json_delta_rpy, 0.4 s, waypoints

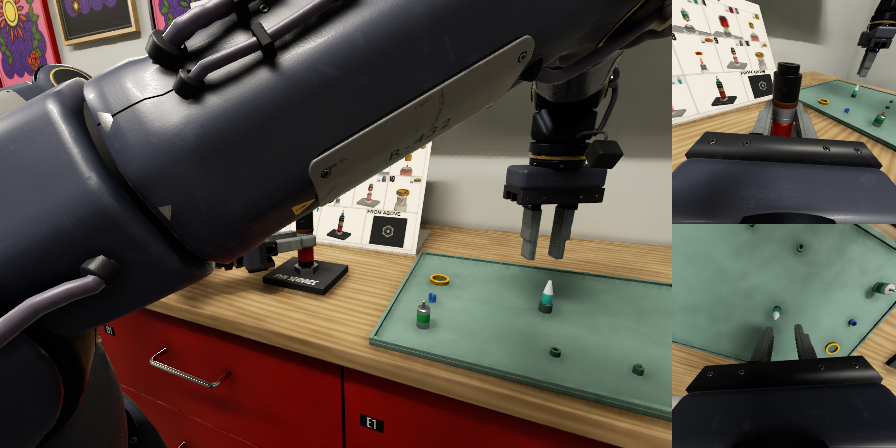R 556 -483 104, 0 0 -100, -44 90 0, 30. L 543 -100 82, 73 -68 0, -68 -73 0, 29. Base. Camera 16 -403 288, 87 40 -29, 41 -91 -3

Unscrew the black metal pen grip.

{"right": {"position": {"x": -1.6, "y": 48.3, "z": 27.5}, "rotation": {"roll": 0.0, "pitch": 0.1, "yaw": -17.4}, "grip": 0.32}, "left": {"position": {"x": 0.0, "y": 0.2, "z": 0.2}, "rotation": {"roll": 0.0, "pitch": -0.1, "yaw": 0.0}, "grip": 0.00}, "base": {"forward": 0.0, "left": 0.2, "turn_left": 0.0}}
